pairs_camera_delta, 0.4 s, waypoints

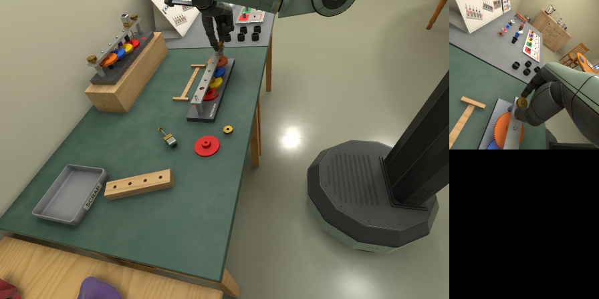R -21 -387 810, 14 60 78, 39 -76 52, 15, tips 19 32 148, 21 80 150, 8 53 90, -13 48 80. Base. Camera 1310, -15 -61 -78

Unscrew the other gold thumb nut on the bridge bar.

position x=+0 y=-1 z=-2 rotation rx=+0.4 ry=+3.0 rz=+2.7 grip=-1 thumb thumb_x=+0 thumb_y=+1 thumb_z=+0 index index_x=+0 index_y=+0 index_z=+0 middle middle_x=+0 middle_y=+0 middle_z=+0 ring ring_x=+0 ring_y=+0 ring_z=+0 | base forward=+0 left=+0 turn_left=+0.0
